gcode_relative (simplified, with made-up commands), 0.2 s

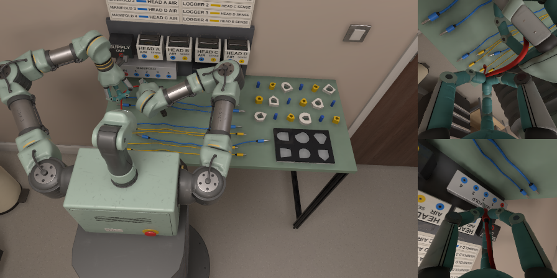R 533 29 1017, 80 18 -57, -22 98 0, 8, tips 0 -15 147, 8 5 145, -10 6 146. L 444 114 1056, -10 -21 -97, 5 -98 21, 0, tips 0 6 133, 10 -7 134, -6 -4 134. Base. Camera -339 -192 2035, 53 -2 -85, 3 -100 5

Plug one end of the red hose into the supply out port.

T1 G91 G1 X6.1 Y28.0 Z14.6 A-4.2 B-6.6 C2.7 S0.0
T1 M100 (thumb) 0.0 -2.9 1.9
T1 M100 (index) 3.2 1.6 2.9
T1 M100 (middle) -3.4 2.3 2.9
T2 G91 G1 X8.6 Y30.9 Z3.5 A-2.7 B-1.6 C-0.9 S0.0
